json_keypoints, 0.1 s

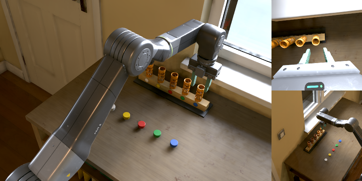R 756 -123 142, 0 0 -100, 1 -100 0, 45. Base. Camera -86 -402 940, 59 40 -70, 59 -81 3
{"arm": {"points": [756.6, -123.0, 262.5, 756.0, -90.2, 142.5, 756.5, -155.7, 142.5]}, "base": [0.0, 0.0, 0.000]}

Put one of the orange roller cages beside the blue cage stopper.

{"arm": {"points": [776.4, -121.1, 257.5, 776.2, -88.3, 137.5, 776.7, -153.8, 137.5]}}
